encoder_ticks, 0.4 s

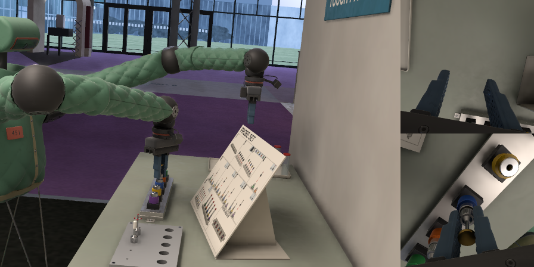R joints 110 27 -104 111 -76 79 -79, 668 26 927, 0 0 -100, -34 -94 0, 17. L joints 121 43 -111 82 111 -93 53, 873 329 1093, 0 0 -100, 30 -95 0, 46. Torso joints 513. Base. Camera 1300 -1466 1375, -32 93 -19, 94 34 8
3298,2356,864,3315,1187,2950,1144,17,3422,2541,782,2985,3314,987,2653,46,513,0,0,2048

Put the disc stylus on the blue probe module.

3337,2346,817,3316,1213,2911,1703,0,3421,2541,782,2985,3314,987,2653,46,514,0,0,2048
